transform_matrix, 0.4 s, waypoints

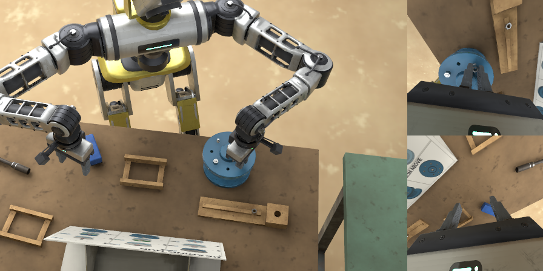R 362 -294 961, 0 0 -100, -72 -70 0, 65. L 439 153 907, 0 0 -100, 58 -81 0, 12. Base. Camera 1249 -288 2466, -50 20 -84, 28 96 6
right matrix: 0.699 -0.715 -0.003 0.362 -0.715 -0.699 -0.002 -0.294 -0.001 0.003 -1.000 0.961; gripper: 0.065
left matrix: 0.812 0.584 -0.002 0.439 0.584 -0.812 0.001 0.153 -0.001 -0.002 -1.000 0.907; gripper: 0.012
base: 0.000 0.000 0.000

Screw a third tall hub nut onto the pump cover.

left matrix: 0.812 0.584 -0.002 0.439 0.584 -0.812 0.002 0.153 0.000 -0.002 -1.000 0.902; gripper: 0.000
